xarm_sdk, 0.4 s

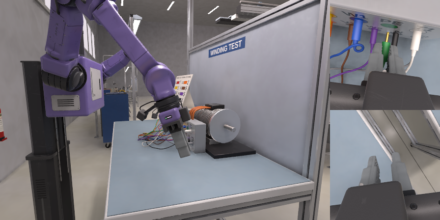R 468 -473 166, 33 -10 -94, -30 -96 0, 22. L 548 -1 117, 50 7 -86, 13 -99 0, 11. Base. Camera 357 -955 351, 12 98 -14, 99 -12 -1
right.set_servo_cartesian([467.7, -472.8, 166.5, -179.8, -20.1, -17.3])
right.set_gripper_position(201)
left.set_servo_cartesian([547.6, -0.6, 117.1, 179.9, -30.4, 7.6])
left.set_gripper_position(102)
base.move(0.0, 0.0, 0.0)

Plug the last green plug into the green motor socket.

right.set_servo_cartesian([467.9, -472.8, 166.4, -179.8, -20.1, -17.3])
left.set_servo_cartesian([568.3, 1.9, 116.9, 179.7, -30.7, 7.6])
left.set_gripper_position(3)
